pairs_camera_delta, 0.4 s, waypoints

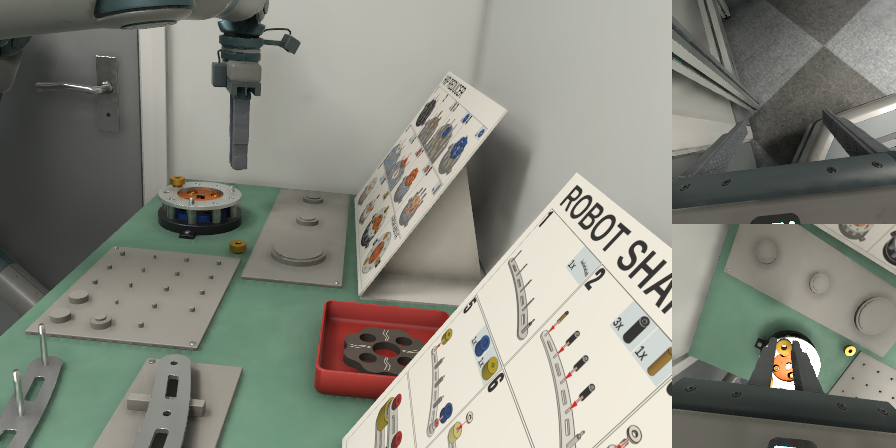R -167 -110 1027, -8 94 35, 28 35 -89, 25. L -464 460 1304, 36 91 21, -25 31 -92, 128. Camera 1218, 8 -93 -35

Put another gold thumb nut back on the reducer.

R: position x=-8 y=+14 z=-8 rotation rx=+2.8 ry=-30.2 rz=-10.9 grip=-25 | L: position x=+0 y=+0 z=+0 rotation rx=+0.1 ry=+0.0 rz=+0.0
